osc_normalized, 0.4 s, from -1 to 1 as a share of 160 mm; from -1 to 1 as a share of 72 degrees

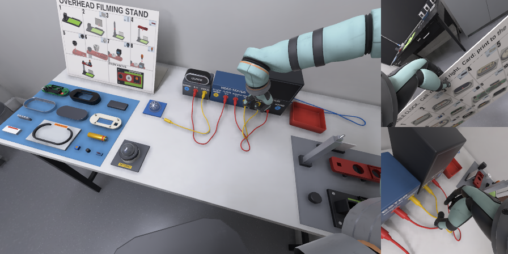R 476 -345 880, 20 15 -97, -41 -89 -22, 12, tips 14 22 90, 14 57 92, 5 36 62. L -128 631 768, -1 -1 -100, 0 -100 1, 0, tips 11 -38 104, 15 -47 104, 2 -48 105. Base. Head -14 46. Camera 154 -20 1318, 55 -17 -82, -24 -97 4

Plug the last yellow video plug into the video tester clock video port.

[0.088, 0.455, -0.027, -0.042, 0.005, 0.219, 0.70, 0.000, 0.000, 0.000, 0.000, 0.000, 0.000, 0.000, 0.000, 0.000, 0.001, 0.002, -0.002, 0.000, 0.000, 0.000, 1.00, 0.000, 0.000, 0.000, 0.000, 0.000, 0.000, 0.000, 0.000, 0.000, 0.000, 0.000, 0.000, 0.000, 0.000]
